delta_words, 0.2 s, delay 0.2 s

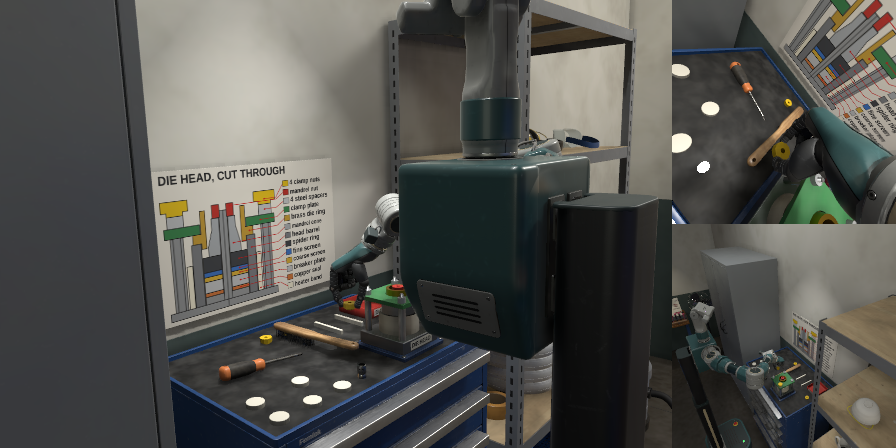R 15 365 1153, 0 100 0, -92 0 39, 12, tips 14 28 124, 15 65 125, 7 44 63, -10 41 57, -22 41 52. Base. Camera 496, -1 16 99, 100 4 0

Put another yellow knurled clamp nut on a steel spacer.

R right 31 up 50 away 48 ccw 23 close 12t502521493i503480493m500500499r499500500l500501499 B500500500
